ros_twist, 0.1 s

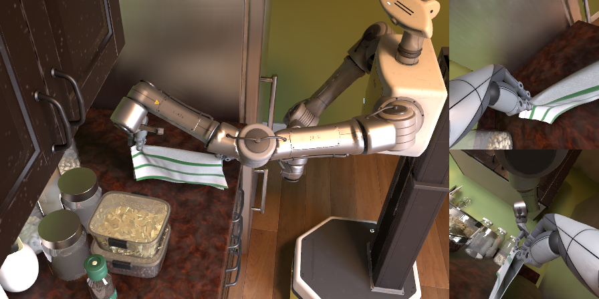R 572 246 1074, 85 13 -51, 51 8 86, 0, tips 17 43 134, 18 56 136, 7 48 68, -11 47 60. L 829 227 1067, 14 0 -99, -12 99 -1, 0, tips 17 -43 135, 26 -54 136, 6 -51 135, -11 -51 131. Camera 415 1296 2099, 10 -72 -69, -99 -14 1

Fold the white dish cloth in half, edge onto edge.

right_twist: {linear: {x: 0.000, y: 0.000, z: 0.000}, angular: {x: 0.00, y: 0.00, z: 0.00}}
right_gripper: {position: 0.000}
right_thumb: {thumb_x: 0.000, thumb_y: 0.000, thumb_z: 0.000}
right_index: {index_x: 0.000, index_y: 0.000, index_z: 0.000}
right_middle: {middle_x: 0.000, middle_y: 0.000, middle_z: 0.000}
right_ring: {ring_x: 0.000, ring_y: 0.000, ring_z: 0.000}
left_twist: {linear: {x: 0.000, y: 0.000, z: 0.000}, angular: {x: 0.00, y: 0.00, z: 0.00}}
left_gripper: {position: 0.000}
left_thumb: {thumb_x: 0.000, thumb_y: 0.000, thumb_z: 0.000}
left_index: {index_x: 0.000, index_y: 0.000, index_z: 0.000}
left_middle: {middle_x: 0.000, middle_y: 0.000, middle_z: 0.000}
left_ring: {ring_x: 0.000, ring_y: 0.000, ring_z: 0.000}
